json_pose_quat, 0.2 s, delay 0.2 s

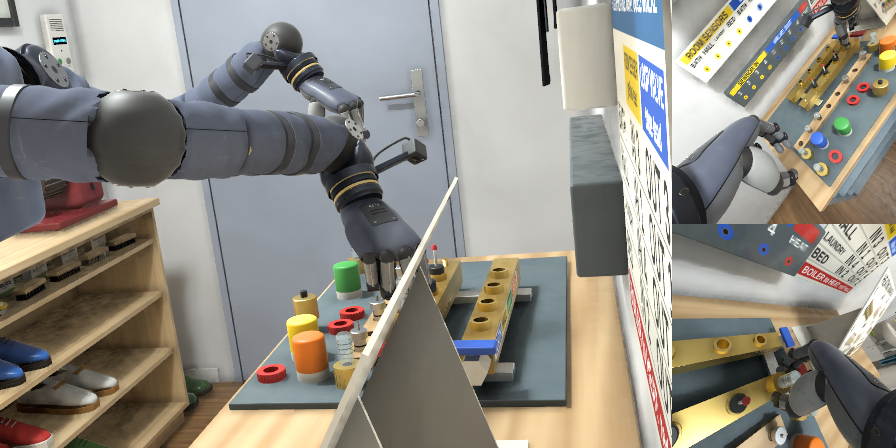R 615 -40 80, 1 1 -100, 53 -85 0, 25, tips 14 26 124, 24 66 125, 6 67 125, -10 41 57, -22 41 51. L 502 402 214, 0 0 -100, -86 51 0, 31, tips 15 -23 124, 24 -70 125, 7 -70 125, -10 -40 66, -21 -39 60. Base. Camera 688 -990 399, -15 97 -21, 98 12 -14
{"right": {"position": [0.615, -0.040, 0.080], "rotation": [0.003, -0.962, -0.274, -0.004], "gripper": 0.025, "thumb": [0.014, 0.026, 0.124], "index": [0.024, 0.066, 0.125], "middle": [0.006, 0.067, 0.125], "ring": [-0.010, 0.041, 0.057], "little": [-0.022, 0.041, 0.051]}, "left": {"position": [0.502, 0.402, 0.214], "rotation": [0.001, -0.497, 0.868, 0.000], "gripper": 0.031, "thumb": [0.015, -0.023, 0.124], "index": [0.024, -0.070, 0.125], "middle": [0.007, -0.070, 0.125], "ring": [-0.010, -0.040, 0.066], "little": [-0.021, -0.039, 0.060]}, "base": [0.000, 0.000, 0.000]}

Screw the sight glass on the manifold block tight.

{"right": {"position": [0.615, -0.042, 0.080], "rotation": [0.001, -1.000, 0.011, -0.002], "gripper": 0.010, "thumb": [0.018, 0.041, 0.120], "index": [0.023, 0.061, 0.124], "middle": [0.006, 0.061, 0.123], "ring": [-0.011, 0.042, 0.057], "little": [-0.021, 0.042, 0.051]}, "left": {"position": [0.502, 0.402, 0.213]}}
